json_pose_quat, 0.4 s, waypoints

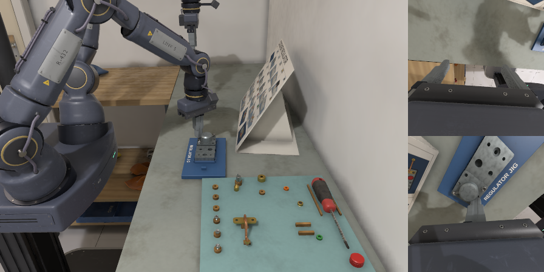R 445 91 905, 0 3 -100, -78 -62 -2, 0. L 421 416 1102, 0 0 -100, 0 -100 0, 110. Base. Camera 498 -761 1350, -4 88 -47, 100 2 -4
{"right": {"position": [0.445, 0.091, 0.905], "rotation": [0.013, -0.900, 0.436, 0.006], "gripper": 0.000}, "left": {"position": [0.421, 0.416, 1.102], "rotation": [0.001, 1.000, 0.000, 0.000], "gripper": 0.110}, "base": [0.000, 0.000, 0.000]}

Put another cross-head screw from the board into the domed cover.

{"right": {"position": [0.450, 0.081, 0.894], "rotation": [0.000, -0.897, 0.442, 0.000]}, "left": {"position": [0.423, 0.416, 1.102], "rotation": [0.001, 1.000, 0.000, -0.001]}}
